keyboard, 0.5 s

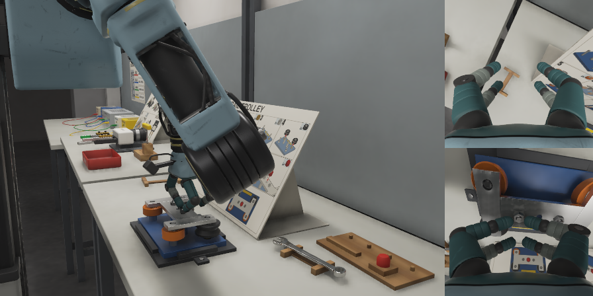R -64 288 786, 7 100 5, -54 0 84, 13, tips 19 -15 109, 19 15 109, -19 12 108, -19 -12 108. L -126 128 1228, 30 88 36, 77 0 -64, 56, tips 19 36 131, 19 -36 131, -19 -36 131, -19 36 131. Base. Camera 353, 0 19 98, 100 0 0

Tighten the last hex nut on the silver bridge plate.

R> a6 f1 w5 q21 l1 z3 thumb 0 -1 0
